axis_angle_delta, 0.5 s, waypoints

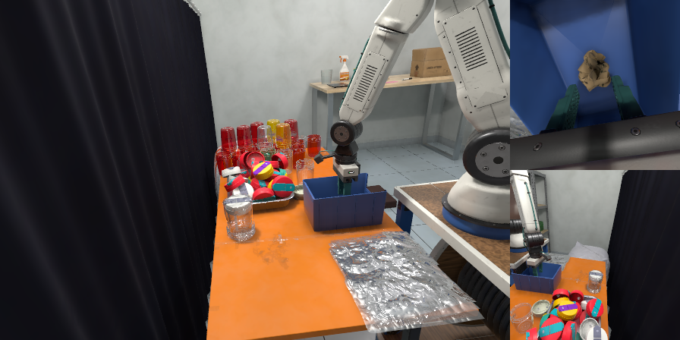R 504 -278 88, 0 0 -100, -4 -100 0, 44. Camera 833 556 564, -4 -92 -39, -99 8 -8

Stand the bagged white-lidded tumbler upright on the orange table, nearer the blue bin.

position: 2.0 0.2 10.1; rotation: -0.26 -0.27 -0.93 0.5; gripper: 5.7
